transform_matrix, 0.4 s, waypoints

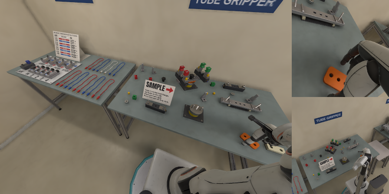R 438 -337 26, -1 1 -100, 76 -65 -2, 65, tips 22 8 177, 22 128 178, 9 62 106, -14 57 94, -30 56 85. Base. Camera 13 184 643, 61 25 -76, 38 -93 0
matrix: 0.653 0.758 -0.014 0.438 0.758 -0.652 0.013 -0.337 0.001 -0.019 -1.000 0.026; gripper: 0.065; thumb: 0.022 0.008 0.177; index: 0.022 0.128 0.178; middle: 0.009 0.062 0.106; ring: -0.014 0.057 0.094; little: -0.030 0.056 0.085
base: 0.000 0.000 0.000

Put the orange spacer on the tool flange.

matrix: 0.653 0.757 -0.010 0.438 0.757 -0.653 0.010 -0.337 0.001 -0.014 -1.000 0.014; gripper: 0.041; thumb: 0.022 0.025 0.168; index: 0.021 0.110 0.173; little: -0.030 0.056 0.084
